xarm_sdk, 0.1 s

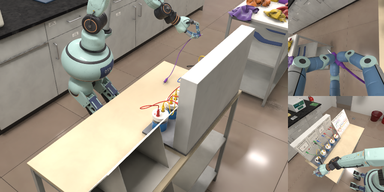R 532 192 229, 67 48 -57, -38 -44 -81, 7, tips 0 -10 143, 12 3 144, -12 4 145. Base. Camera 994 -1332 984, -36 70 -61, 88 48 2
arm.set_servo_cartesian([532.2, 192.3, 228.6, -124.9, -6.5, -49.8])
arm.set_gripper_position(43)
arm.move_thumb(0.0, -10.3, 142.9)
arm.move_index(11.8, 3.4, 144.1)
arm.move_middle(-11.7, 3.7, 144.6)
base.move(0.0, 0.0, 0.0)

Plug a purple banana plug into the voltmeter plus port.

arm.set_servo_cartesian([553.8, 196.7, 246.2, -128.0, -10.4, -53.8])
arm.set_gripper_position(2)
arm.move_thumb(0.0, -10.4, 142.6)
arm.move_index(4.1, 2.5, 140.8)
arm.move_middle(-4.2, 2.7, 141.1)
